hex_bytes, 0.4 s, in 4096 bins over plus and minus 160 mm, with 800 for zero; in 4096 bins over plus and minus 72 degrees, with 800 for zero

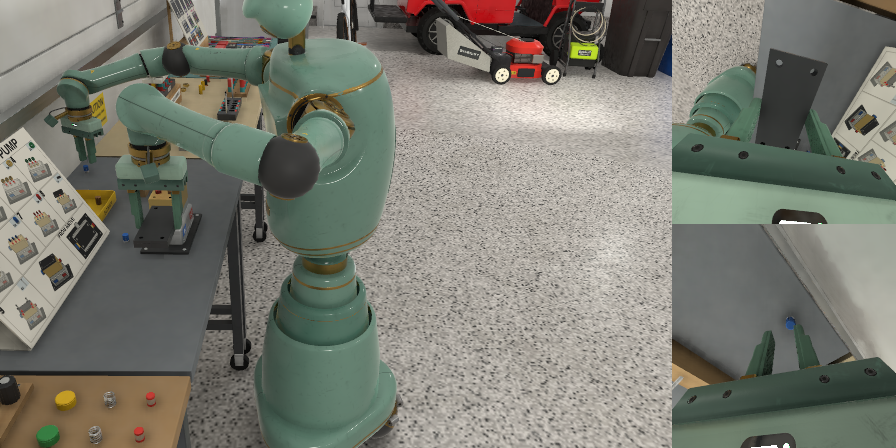R -698 669 1544, 0 100 0, -91 0 42, 27. L -303 514 909, 0 100 0, -100 0 -4, 58. Base. Camera 1567, 2 49 87, 100 -4 0

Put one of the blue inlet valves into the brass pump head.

8278487FD8117F965CC23800800800800800800B3D800800800
